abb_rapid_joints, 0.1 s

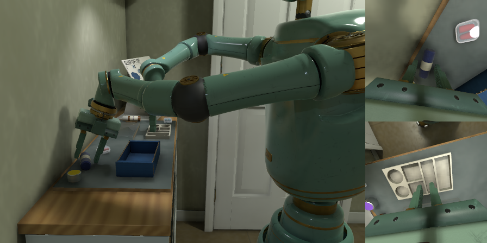R joints 111 44 -116 98 -110 83 -151, 522 -241 32, 0 0 -100, 0 100 0, 18. L joints 86 3 -75 54 81 -101 10, 677 56 39, 34 11 -93, -88 -31 -36, 42. Torso joints 253. Base. Camera 424 818 349, -1 -96 -26, -100 1 1
T_ROB_R: MoveAbsJ [110.8,43.7,-116.1,98.5,-109.6,82.7,-151.0], vmax, fine, tool0;
T_ROB_R: g_MoveTo 18.0;
T_ROB_L: MoveAbsJ [85.9,3.1,-75.3,54.1,81.0,-100.7,10.0], vmax, fine, tool0;
T_ROB_L: g_MoveTo 42.2;
Set_torso [253.4];
Set_base [0.0,0.0,0.0];

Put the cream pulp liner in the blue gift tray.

T_ROB_R: MoveAbsJ [110.1,43.5,-116.1,97.9,-109.7,82.1,-151.0], vmax, fine, tool0;
T_ROB_R: g_MoveTo 21.0;
T_ROB_L: MoveAbsJ [85.6,2.5,-75.4,52.4,80.2,-99.5,8.7], vmax, fine, tool0;
T_ROB_L: g_MoveTo 36.2;
Set_base [-0.1,-0.1,0.0];
